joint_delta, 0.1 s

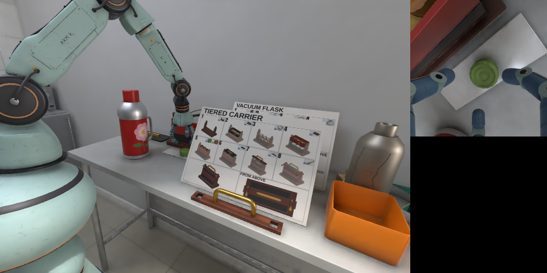R joints 36 32 109 25 28 117, 440 -273 940, 23 2 -97, -97 -10 -23, 65, tips 0 -41 147, 35 20 146, -35 20 147. Torso joints 315. Base. Camera -342 -585 1238, 91 25 -32, 27 -96 3

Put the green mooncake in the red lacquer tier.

R499504498501498500501t500499500i500500500m500500500 B500500500
